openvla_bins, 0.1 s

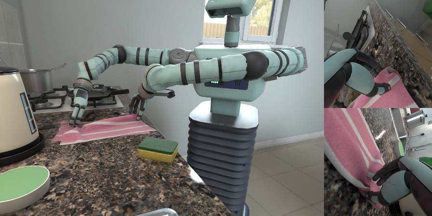R -303 49 670, -37 92 13, 31 25 -92, 23, tips 13 21 104, 17 57 105, 3 57 105. L -102 30 751, -26 93 25, 53 36 -77, 23, tips 13 -21 105, 18 -57 105, 4 -57 106. Camera 266, 2 -96 -28

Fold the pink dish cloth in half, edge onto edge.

126 122 130 128 128 128 86 128 126 129 128 130 129 128 131 129 127 123 129 128 128 128 85 128 130 128 128 125 128 128 125 128
